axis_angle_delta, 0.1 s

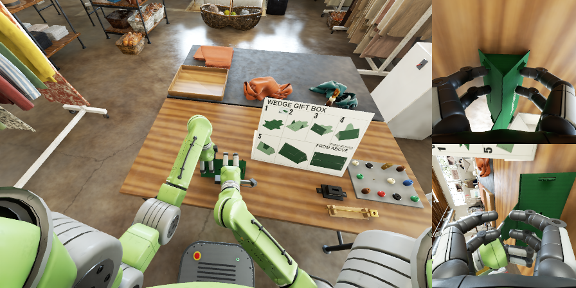R 452 -25 139, 91 1 -42, -42 0 -91, 16, tips 18 -16 131, 18 16 130, -18 16 131, -18 -16 131. L 485 61 42, 0 -12 -99, 100 1 0, 47, tips 18 31 131, 18 -32 131, -18 -30 131, -18 28 130. Base. Camera 103 4 742, 58 4 -82, 7 -100 0

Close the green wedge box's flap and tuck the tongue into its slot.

right position: 2.1 0.1 -0.4; rotation: -0.05 0.15 -0.99 0.5; gripper: 1.6; thumb: 0.0 0.0 0.0; index: 0.0 0.0 0.1; middle: 0.0 0.0 0.0; ring: 0.0 0.0 0.0
left position: -0.1 0.1 -0.6; rotation: -0.17 0.95 0.25 0.3; gripper: 3.3; thumb: 0.0 -0.3 -0.1; index: 0.0 0.7 -0.2; middle: 0.0 0.6 -0.2; ring: 0.0 -0.5 -0.2
base: 0.0 0.0 0.0
